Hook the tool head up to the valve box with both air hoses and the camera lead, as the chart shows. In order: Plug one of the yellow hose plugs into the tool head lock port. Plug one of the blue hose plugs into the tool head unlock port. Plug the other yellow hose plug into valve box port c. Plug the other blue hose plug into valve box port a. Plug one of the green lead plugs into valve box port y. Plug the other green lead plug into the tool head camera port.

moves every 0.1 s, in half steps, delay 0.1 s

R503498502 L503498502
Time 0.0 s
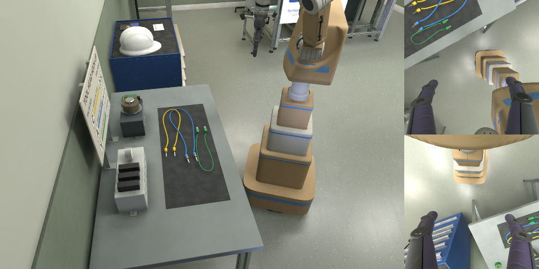C541 R571659630500600500474500403126t500426646i500574647e610583674 L559639559500600500526500597126t500575646i500426647e599576521

R503492502 L503492502
R503478502e499484497 L503478502e499482502
R503462502e499466497 L503460502e499464502
R503450502e502456497 L503450502e498454503
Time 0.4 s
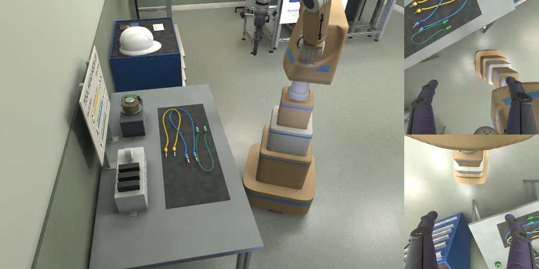C541 R571656630500600500474500403126t500426646i500574647e610581674 L559636559500600501526499597126t500575646i500426647e600575521

R503448502e503456495 L503448502e501454505
R503450502e502458497 L503450502e500456504
R503460502e497460498 L503458502e495458497
R503478502e493472500 L503478502e491472492
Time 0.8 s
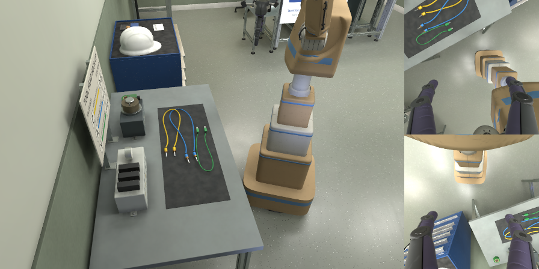C541 R571646630500600500474500403126t500426646i500574647e611572674 L559626559500600501526500597126t500575646i500426647e600565522

hold
hold
L503496502
hold
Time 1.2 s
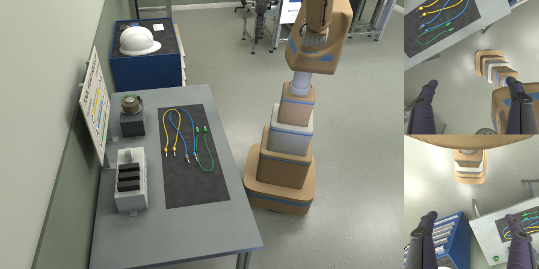C541 R571645630500600500474500403126t500426646i500574647e610568674 L559625559500600500526500597126t500575646i500426647e599562521

hold
B501502501
B503506504
B505512508
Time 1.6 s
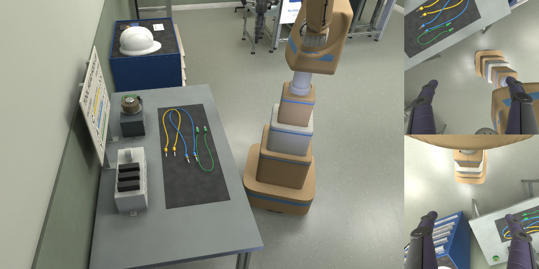C541 R571644629500600500474500403126t500426646i500574647e610568674 L559625558500600500525500597126t500575646i500426647e599562521

B508518512
B511524516
B513530520
B515536524
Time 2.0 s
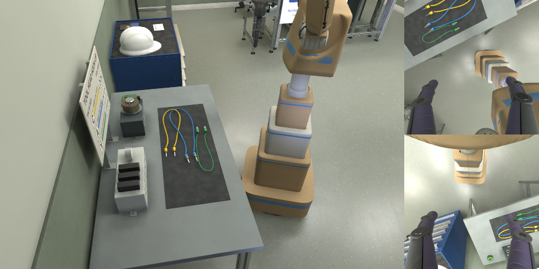C541 R564644619500600500478500402126t500426646i500574647e603568667 L555625548500600500522500598126t500575646i500426647e598562513

B517541527
B520546530
B521551533
B522554536
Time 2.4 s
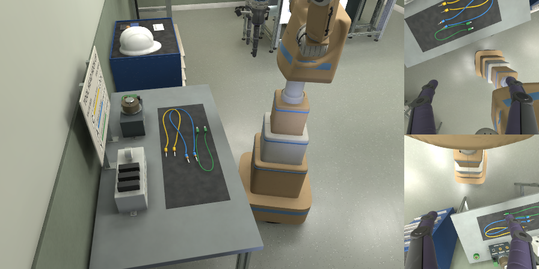C541 R553644597500600500486500401126t500426646i500574647e588568649 L550625525500600500513500599126t500575646i500426647e595562495

B524558538
B526561540
B527565542
B527566543
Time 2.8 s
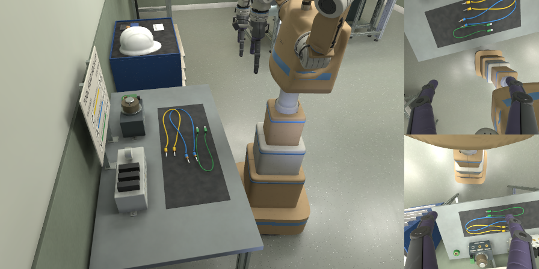C541 R540644565500600500498500400126t500426646i500574647e570568621 L545625493500600500502500600126t500575646i500426647e594562469

B528569545
B528568545
B528570546
B528569545
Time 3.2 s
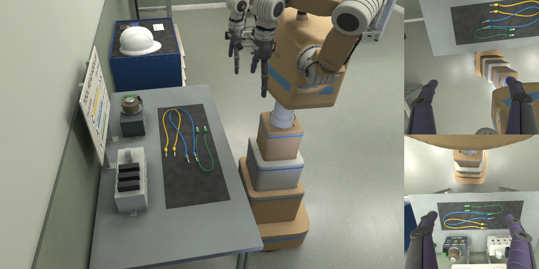C541 R530644527500600500511500401126t500426646i500574647e552568587 L544625456500600501489499599126t500575646i500426647e596562439

B528569545
B527567544
B527566543
B526563541
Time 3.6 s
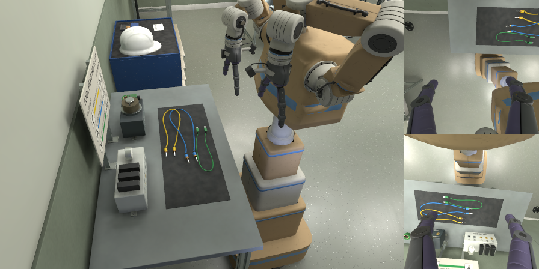C541 R525644488500600500524500403126t500426646i500574647e539568550 L549625419500600500476500597126t500575646i500426647e602562410

B524559538
B523556537
B521551534
B520547531
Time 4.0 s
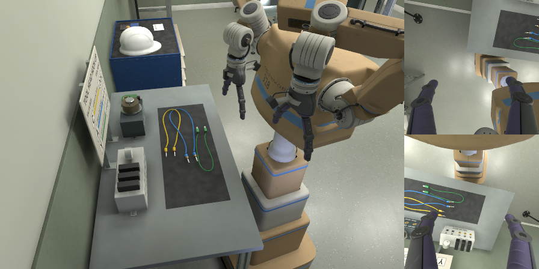C541 R525644453500600500535500406126t500426646i500574647e531568517 L556625388500600501465499594126t500575646i500426647e610561384

B518542527
B515536524
B513531521
R502498506 B512526517
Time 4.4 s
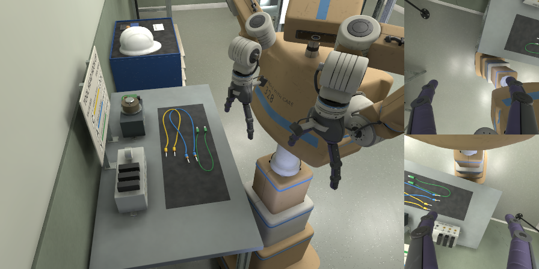C541 R527644430500600500542500409126t500426646i500574647e528568492 L563625368500600500458499591126t500575646i500426647e618561367

B509520513
B506514509
B503507505
hold
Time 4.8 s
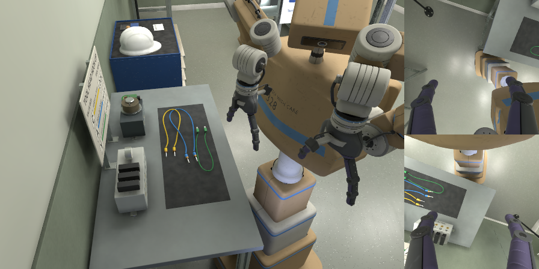C541 R528644419500600500545500411126t500426646i500574647e528568480 L567625358500600501455499589126t500575646i500426647e622561358

hold
hold
hold
hold
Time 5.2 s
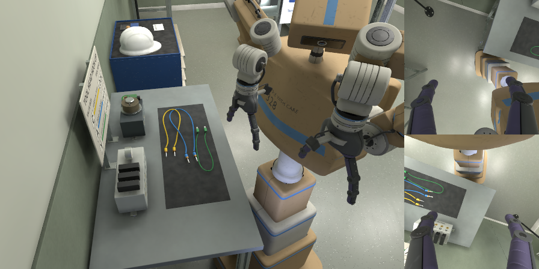C541 R528644420500600500546500411126t500426646i500574647e528568479 L567624359500600500454500589126t500575646i500426647e623561358

E493501
E474503
E444507
E411512
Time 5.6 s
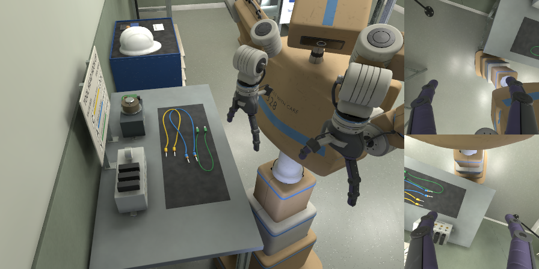C541 R529644419500600500545500411126t500426646i500574647e528568479 L567625358500600500454499589126t500575646i500426647e623561358

E381516
E360519
E348520
E347520
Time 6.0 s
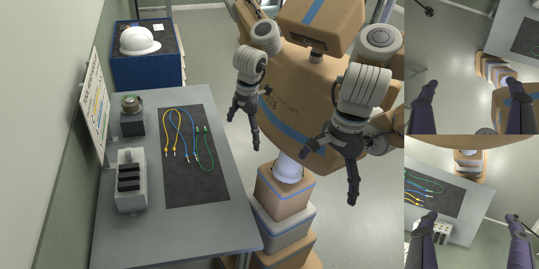C541 R529644419500600500545500411126t500426646i500574647e528568479 L567625358500600500454500589126t500575646i500426647e623561358

E356519
E376516
E406512
E440508
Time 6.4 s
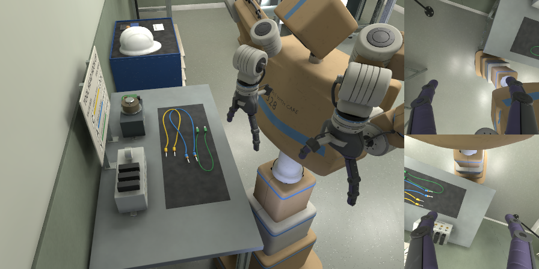C541 R529644419500600500545500411126t500426646i500574647e528568479 L567625359500600500454500589126t500575646i500426647e623561358

hold
hold
hold
hold
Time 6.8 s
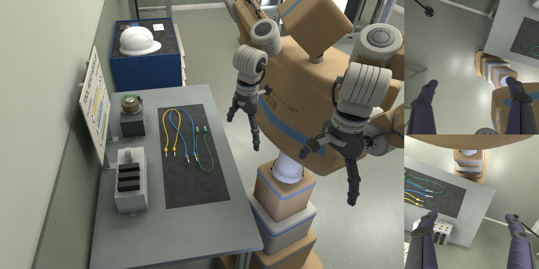C541 R529644419500600500545500411126t500426646i500574647e528568479 L567625358500600500454500589126t500575646i500426647e623561358

hold
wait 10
R495504512498496502500t500503500i500497500
R485514523498492502500t500512500i500488500
R470528537496486504500
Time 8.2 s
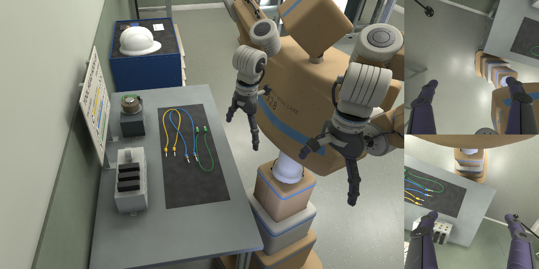C541 R528645421499600500547500412126t500428646i500571647e527568480 L567625358500600500454499589126t500575646i500426647e623561358

R454542550496480508500t500510499i500490499
R443554565494472510500t500507500i500490500
R437562573492468510500t500506500i500489500
R436566577490468510500t500505500i500488500e439512565
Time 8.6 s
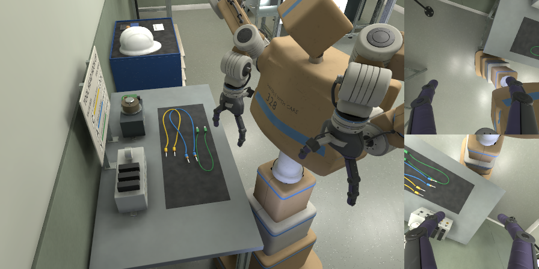C541 R517656431494600496561500421099t500441646i500557647e516568488 L567625358500600500454499589126t500575646i500426647e623561358

R434566577490468510500t500506500i500489499e443516565
R434564577490468508500t500507500i500489494e441524567
R434564577490468508500t500508500i500488489e441532569
R432566577490468508500t500508499i500487485
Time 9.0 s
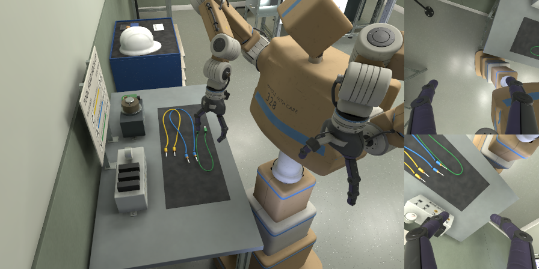C541 R502670447490599486578499438076t500449646i500542643e503572502 L567625359500600500454499589126t500575646i500426647e623562358

R432566577490468508500t500508496i500489490e436564589
R433564575488468509500t500508492i500489494e431594609
R434564577488468507500t500508490i500490499e442614625
R432566577488468507500t500512488i500494499e466618630
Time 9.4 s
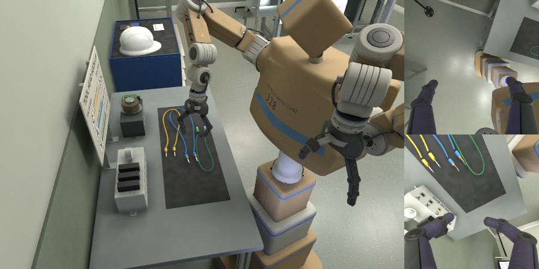C541 R488685462490596476591499459050t500460640i500527631e489586522 L567625359500600501454499589126t500575646i500426647e623562358

R430568577488468507500t500510492i500495500e490616627
R431566575488468507500t500508495i500496500e511602616
R432566577488468505500t500505499i500497500e525584597
R431564573486468503500t500505500e525564567
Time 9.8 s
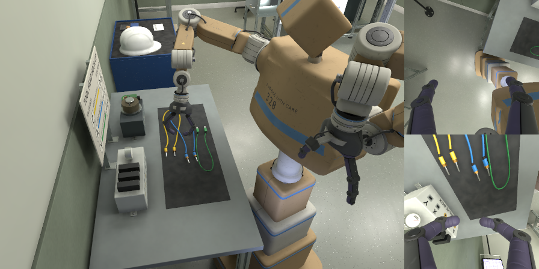C541 R473700478494594465598499481032t500472630i500521631e486610549 L567625359500600500454500589126t500575646i500426647e623562358

R431566571486468503500t500507500e520558543
R433572569486468503500t500504499i500497499e507548518
R443576561488472503500t500505498i500493497e494544494
R458582544492480504500t500500499i500498499e485546479
